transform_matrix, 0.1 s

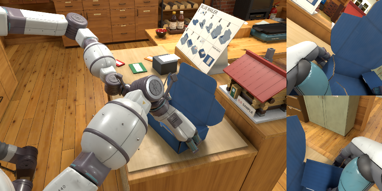R 827 -291 837, 40 29 -87, 31 -94 -17, 44, tips 21 26 153, 30 90 155, 6 91 154. L 788 -99 818, 27 -89 -37, -96 -29 0, 119, tips 21 23 148, 30 -137 149, 6 -134 153. Base. Camera 538 -760 1388, 21 79 -57, 96 -26 -1
right matrix: 0.865 0.306 0.397 0.827 0.197 -0.936 0.291 -0.291 0.461 -0.173 -0.871 0.837; gripper: 0.044; thumb: 0.021 0.026 0.153; index: 0.030 0.090 0.155; middle: 0.006 0.091 0.154
left matrix: 0.107 -0.957 0.270 0.788 -0.356 -0.290 -0.888 -0.099 0.928 -0.001 -0.372 0.818; gripper: 0.119; thumb: 0.021 0.023 0.148; index: 0.030 -0.137 0.149; middle: 0.006 -0.134 0.153
base: 0.000 0.000 0.000

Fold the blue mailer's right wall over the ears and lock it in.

right matrix: 0.862 0.307 0.403 0.828 0.205 -0.939 0.277 -0.293 0.463 -0.156 -0.872 0.834; gripper: 0.041; thumb: 0.022 0.028 0.153; index: 0.030 0.086 0.155
left matrix: 0.108 -0.956 0.271 0.788 -0.356 -0.292 -0.888 -0.100 0.928 0.000 -0.372 0.819; gripper: 0.118; thumb: 0.022 0.022 0.147; index: 0.030 -0.136 0.149
